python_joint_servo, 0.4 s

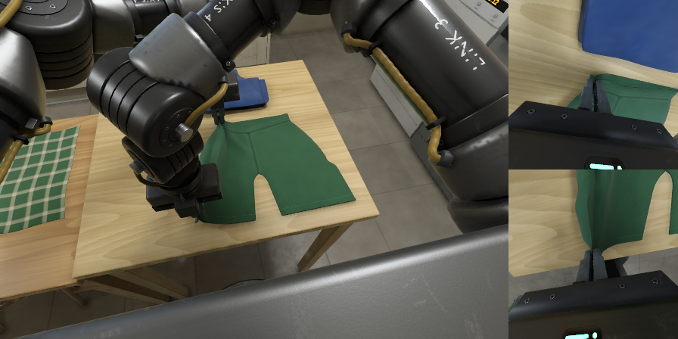R joints 109 -13 -103 116 -67 9 38, 329 55 73, 0 0 -100, 0 -100 0, 4. L joints 100 -12 -117 58 -70 24 -19, 589 -20 43, 0 0 -100, 0 -100 0, 4. Torso joints 629. Base. Head -12 58. Camera 118 -14 531, 52 -11 -85, -21 -98 0
right.servo_j([1.898, -0.223, -1.802, 2.023, -1.161, 0.155, 0.667])
right.gripper.move(0.004)
left.servo_j([1.744, -0.204, -2.046, 1.006, -1.218, 0.411, -0.326])
left.gripper.move(0.004)
torso.move(0.629)
base.move(0.000, 0.000, 0.000)
head.move(-0.210, 1.013)

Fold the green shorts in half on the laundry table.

right.servo_j([1.980, -0.112, -1.724, 2.139, -1.184, 0.238, 0.691])
right.gripper.move(0.001)
left.servo_j([1.776, -0.258, -2.050, 0.939, -1.244, 0.469, -0.343])
left.gripper.move(0.001)
